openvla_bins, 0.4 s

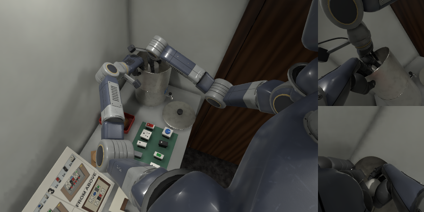R -39 -197 995, -9 58 81, 2 -81 59, 44, tips 4 13 124, 22 69 125, 5 76 126, -13 72 122, -28 71 109. L -86 -160 928, 15 21 97, -51 86 -11, 1, tips 13 -38 123, 20 -53 126, 4 -55 126, -13 -68 121, -28 -81 109. Base. Camera 1638, 9 -58 -81

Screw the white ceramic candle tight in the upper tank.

128 128 128 128 128 128 156 130 120 128 128 137 127 128 137 128 128 136 127 129 137 128 128 128 128 128 128 128 0 128 128 128 128 129 127 128 128 128 128 128 128 128 128 128 128 128 128
